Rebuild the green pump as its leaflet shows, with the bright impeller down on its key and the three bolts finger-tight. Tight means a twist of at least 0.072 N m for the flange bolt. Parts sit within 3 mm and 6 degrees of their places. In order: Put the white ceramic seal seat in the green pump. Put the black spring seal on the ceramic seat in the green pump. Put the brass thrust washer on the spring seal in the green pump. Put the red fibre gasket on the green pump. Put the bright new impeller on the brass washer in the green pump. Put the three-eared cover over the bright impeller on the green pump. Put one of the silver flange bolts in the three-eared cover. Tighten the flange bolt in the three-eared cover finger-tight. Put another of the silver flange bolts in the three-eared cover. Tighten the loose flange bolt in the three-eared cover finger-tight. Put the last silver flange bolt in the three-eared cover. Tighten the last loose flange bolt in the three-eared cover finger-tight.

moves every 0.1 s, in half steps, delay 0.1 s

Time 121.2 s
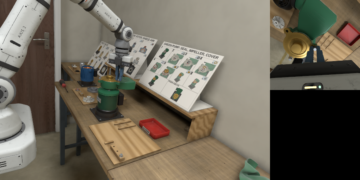C521 R490576479500600500591500459009e428479422

R500498500500528500515
R500498500500504500507
R500498500500482500500
R500500500500450500500
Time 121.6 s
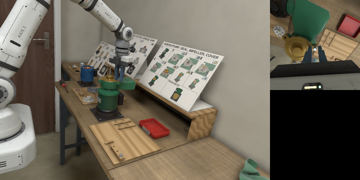C521 R490576479500600500587500450023e428479422

R500500500500420500500
R500500500500398500500
R498500500500386500500
R498500500500380502500
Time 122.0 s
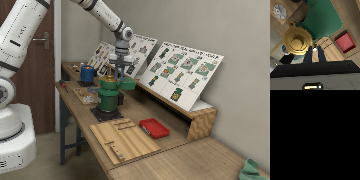C521 R490576479501600500600499505016e428479422

R500500500500378502500
R502500500500380502500
R500498500500380502500
R500498500500380502500
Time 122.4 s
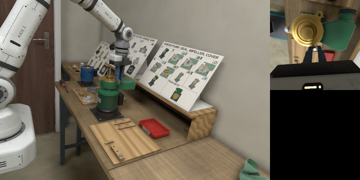C521 R490576479500600500555500584016e428479422

R500500500500378500500
R500500500500378500500
R498500500500378502500
R500498500500380502500
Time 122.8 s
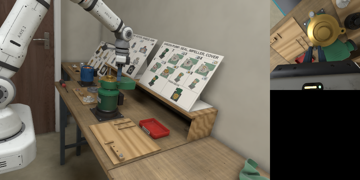C521 R490576479500600500474500597016e428479422

R500500498500380502500
R500500498500380500500
R498500500500380500500
R500500500500380500500
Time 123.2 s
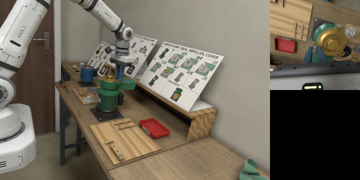C521 R490576479500600500416500555016e428479422

R500500500500378502500
R500500500500378502500
R500498500500380500500
R500498500500380500500
